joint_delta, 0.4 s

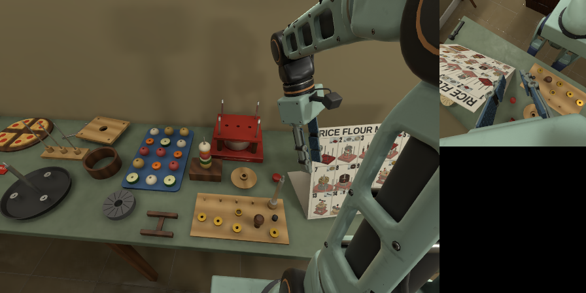R joints 9 9 14 110 -21 83 144, 351 -72 240, -31 -35 -88, -74 68 -1, 40. Torso joints 379. Base. Head 4 46. Camera 0 141 637, 69 5 -72, 7 -100 0

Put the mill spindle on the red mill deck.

R448506531523528496581500 B500500500
